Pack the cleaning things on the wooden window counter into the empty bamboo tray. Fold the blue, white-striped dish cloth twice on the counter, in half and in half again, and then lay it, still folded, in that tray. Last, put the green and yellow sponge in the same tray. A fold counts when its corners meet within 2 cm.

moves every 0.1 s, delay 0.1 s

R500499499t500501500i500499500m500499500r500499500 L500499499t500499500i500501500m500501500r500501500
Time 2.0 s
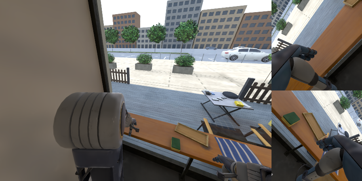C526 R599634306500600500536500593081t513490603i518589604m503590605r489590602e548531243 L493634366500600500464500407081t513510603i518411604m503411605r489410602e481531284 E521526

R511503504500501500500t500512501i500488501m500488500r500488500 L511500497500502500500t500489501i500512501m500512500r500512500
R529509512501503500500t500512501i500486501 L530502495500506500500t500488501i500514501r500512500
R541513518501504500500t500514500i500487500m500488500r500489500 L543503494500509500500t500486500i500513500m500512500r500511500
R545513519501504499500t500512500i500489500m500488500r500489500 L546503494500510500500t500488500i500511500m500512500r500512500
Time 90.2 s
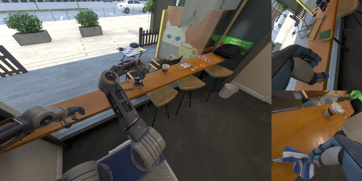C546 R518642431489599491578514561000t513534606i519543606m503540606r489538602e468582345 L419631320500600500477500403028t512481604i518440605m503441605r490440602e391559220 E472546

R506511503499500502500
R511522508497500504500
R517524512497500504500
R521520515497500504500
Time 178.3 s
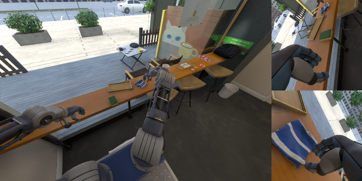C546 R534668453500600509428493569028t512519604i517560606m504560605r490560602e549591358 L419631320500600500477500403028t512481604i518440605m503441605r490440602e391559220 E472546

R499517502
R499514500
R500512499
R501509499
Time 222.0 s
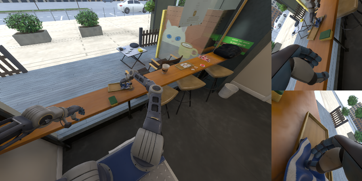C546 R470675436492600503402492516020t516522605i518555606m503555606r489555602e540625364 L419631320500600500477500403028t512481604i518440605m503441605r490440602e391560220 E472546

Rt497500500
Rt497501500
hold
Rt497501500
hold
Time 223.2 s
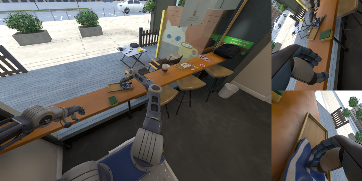C546 R470673436492600503401492514018t511524605i518555606m503555606r489555602e540624364 L419631320500600500477500403028t512481604i518440605m503441605r490440602e391560220 E472546

R502471500
R509475503501502503500e508494498
R517485507503503507500
R525495510504504510500
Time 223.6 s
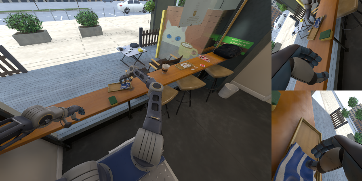C546 R471664437491599503402490515018t512524605i518555606m503555606r489555602e542620364 L419631320500600500477500403028t512481604i518440605m503441605r490440602e391559220 E472546

R529501512505505512500
R531504514505505513500
R529504513505504512500
R519502507503503508500
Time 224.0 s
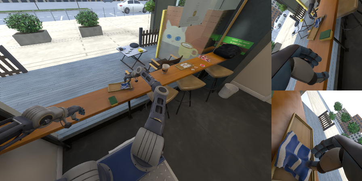C546 R484664444473595512407471521018t512524605i518555606m503555606r489555602e552629360 L419631320500600500477500403028t512481604i518440605m503441605r490440602e391560220 E472546

R507500502
hold
hold
R496498496500495496500t500495500i500505500m500505500r500505500
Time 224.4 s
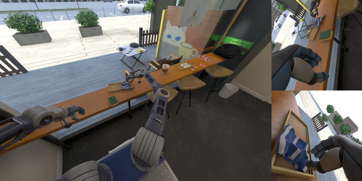C546 R487664445468594514409466522018t512524605i518555606m503555606r489555602e552630359 L419631320500600500477500403028t512481604i518440605m503441605r490440602e391560220 E472546

R492498494500489492500t500492500i500508500m500508500r500508500
R490497493500487490500
R491498493500487490500
R490498494500487490500r500501500
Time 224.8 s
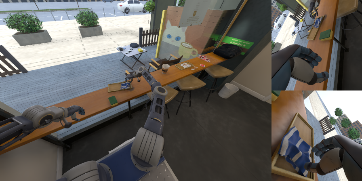C546 R484664443477597510403477508032t512517605i518562606m503562606r489563602e544624363 L419631320500600500477500403028t512481604i518440605m503441605r490440602e391560220 E472546

R490498494499487490500
R490498493499487490500
R491498493500488491500
R495498495500493494500
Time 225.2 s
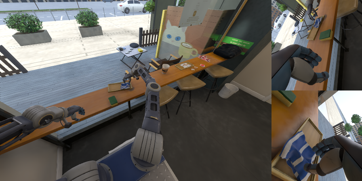C546 R480664441490599506401491489034t512516605i518563606m503563606r489563602e531619366 L419631320500600500477500403028t512481604i518440605m503441605r490440602e391560220 E472546

R499498498
hold
hold
hold
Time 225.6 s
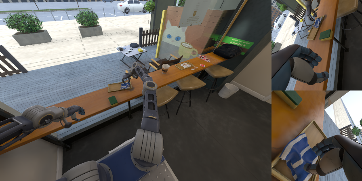C546 R479664440494600506401494485034t512516605i518563606m503563606r489563602e530618366 L419631320500600500477500403028t512481604i518440605m503441605r490440602e391560220 E472546

R502505495500505498500e516508497
R504510490499509497500e530510494
R505512491499508498500
R502514495499504499500
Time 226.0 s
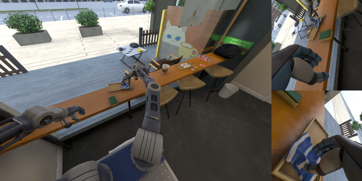C546 R481668437497600505400497494034t512516605i518563606m503563606r489563602e538621365 L419631320500600500477500403028t512481604i518440605m503441605r490440602e391560220 E472546

R501513497
R501510498
R501505499
hold
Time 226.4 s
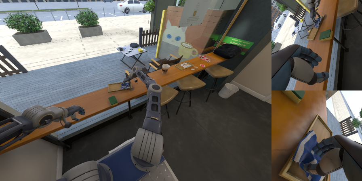C546 R481672437497600505400498495034t512516605i518563606m503563606r489563602e539623364 L419631320500600500477500403028t512481604i518440605m503441605r490440602e391560220 E472546

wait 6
Rt500506500i500494500m500494500r500495500
hold
Rt500506500i500494500m500494500r500495500
Rt500505500i500494500m500494500r500495500
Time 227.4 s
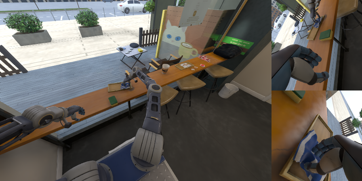C546 R481672437497600505400498495026t512520605i518558606m503558606r489560602e539624364 L419631320500600500477500403028t512481604i518440605m503441605r490440602e391560220 E472546

Rt500505500i500494500m500494500r500495500
Rt500505500i500494500m500494500r500495500
Rt500505500i500493500m500494500r500495500
Rt500505500i500493500m500494500r500495500
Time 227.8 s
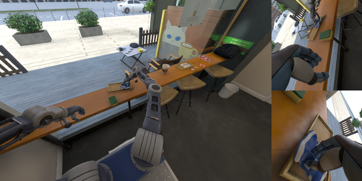C546 R481672437497600505400498495011t513527605i518551606m503550606r489553602e539624364 L419631320500600500477500403028t512481604i518440605m503441605r490440602e391560220 E472546

Rt500506499i500493499m500493499r500495500
Rt500506499i500493498m500493499r500495500
Rt500505500i500494499m500494500r500495500
Rt500505500i500495499m500494500r500495500
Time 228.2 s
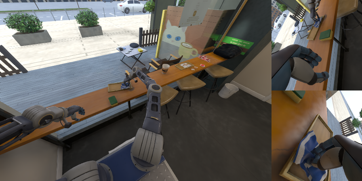C546 R481672437497600505400498495001t513531605i518544606m503544606r489548602e539624364 L419631320500600500477500403028t512481604i518440605m503441605r490440602e391560220 E472546

Rt500501500i500495499r500495500
Rt500508498i499496499m501496498r500494500
Rt501514496i499493498m501494497
hold
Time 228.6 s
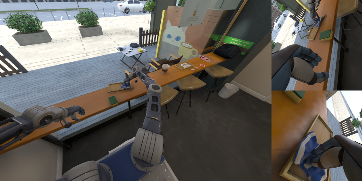C546 R481672437497600505400498495000t512529606i518543606m503541607r489540603e539624364 L419631320500600500477500403028t512481604i518440605m503441605r490440602e391560220 E472546

hold
hold
R498498500t501514496
R496498502
R496498502
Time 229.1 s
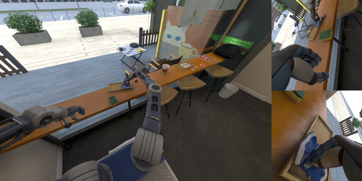C546 R480672437497600505400498495000t512530606i519542605m502541607r489539602e539624364 L419631320500600500477500403028t512481604i518440605m503441605r490440602e391560220 E472546

R497499502
R497499502
R497498502
R498498500
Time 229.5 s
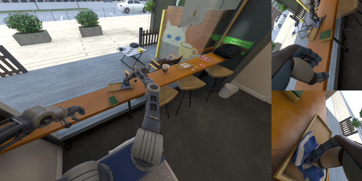C546 R479672438497600504400498495000t512530606i519542605m502541607r489539602e535623365 L419631320500600500477500403028t512481604i518440605m503441605r490440602e391560220 E472546

hold
R500499499
hold
hold
R500501499
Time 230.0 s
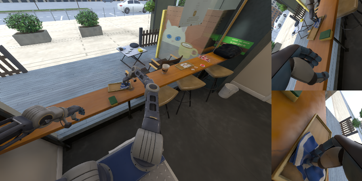C546 R478672439497600505400498495000t512530606i519542605m502541607r489539602e534623365 L419631320500600500477500403028t512481604i518440605m503441605r490440602e391560220 E472546

R500502498
R500502498
hold
hold
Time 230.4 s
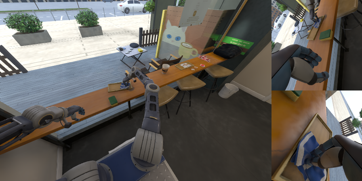C546 R478673438497600505400498495000t512530606i519542605m502541607r489539602e535623365 L419631320500600500477500403028t512481604i518440605m503441605r490440602e391560220 E472546

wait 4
R500499497
R501499496
R501499497
hold
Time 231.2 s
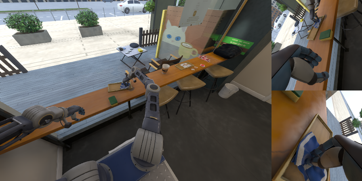C546 R478673438497600505400498495000t512530606i519542605m502541607r489539602e536624365 L419631320500600500477500403028t512481604i518440605m503441605r490440602e391560220 E472546

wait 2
Rt501509497i499498499m501499498r500504500
Rt500501498i499506500m501509500r500508500
Rt500495499i499512501m501512500r500517502
Rt500493499i499513500m501511499r500512500
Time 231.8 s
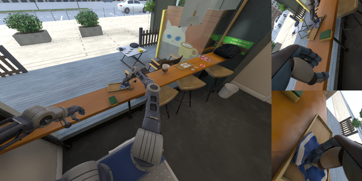C546 R478673438497600505400498495005t512530605i518547606m503549607r489547603e536624365 L419631320500600500477500403028t512481604i518440605m503441605r490440602e391560220 E472546

Ri500509499r500508499
Rt500497500i500503499m500503499
hold
hold
hold
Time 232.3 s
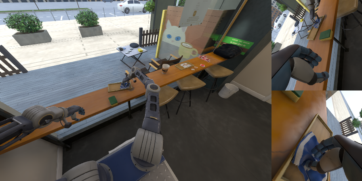C546 R478673438497600505400498495019t512524605i517555605m504555606r489555602e536624365 L419631320500600500477500403028t512481604i518440605m503441605r490440602e391560220 E472546

R501494499
R501489499
R500486499
R500484499
R500482499
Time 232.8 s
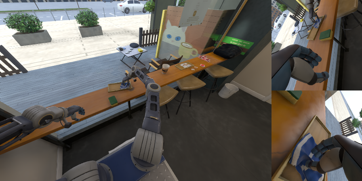C546 R478670438497600505400498495019t512524605i517555605m504555606r489555602e536622365 L419631320500600500477500403028t512481604i518440605m503441605r490440602e391560220 E472546

R500481499
R500487499
R501495499
hold
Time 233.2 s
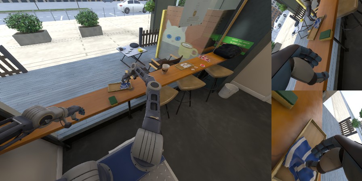C546 R478663438497600505400498495019t512524605i517555605m504555606r489555602e537618365 L419631320500600500477500403028t512481604i518440605m503441605r490440602e391560220 E472546

hold
R492497481501496500500t500495500i500505500m500505500r500506500e515505496
R483495463501492501500t500483500i500517500m500516500r501514501
R480494455501490501500t500473500i500525501m500522501r501522501
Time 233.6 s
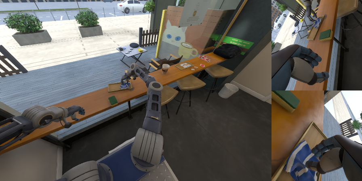C546 R475662432497600505400497491024t512521605i517558605m504558606r489558602e539619365 L419631320500600500477500403028t512481604i518440605m503441605r490440602e391560220 E472546

R480494455501489501500i500520500r500518501
R480495456501489501500i500512499m500514499r500514499
R480495456501490501500r500508499e510500497
R480494456501490501500e508502497
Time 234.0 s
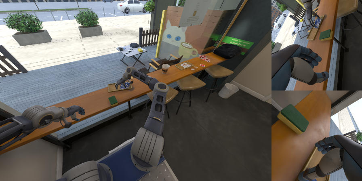C546 R465660412495600507403497474073t512496605i518582605m503582606r490582603e550618361 L419631320500600500477500403028t512481604i518440605m503441605r490440602e391560220 E472546

R480494456500489501500e503501499
R480494456500489501500e502500499
R481494457501490501500e500499500
R483495461501491501500
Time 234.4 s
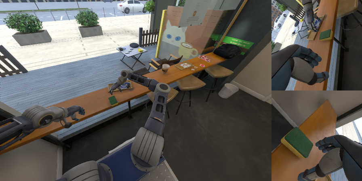C546 R457658395493599507408496461075t512496605i518583605m503583605r490583602e551618361 L419631320500600500477500403028t512481604i518440605m503441605r490440602e391560220 E472546

R485496467500492500500
R491498480500495500500
hold
R501499499
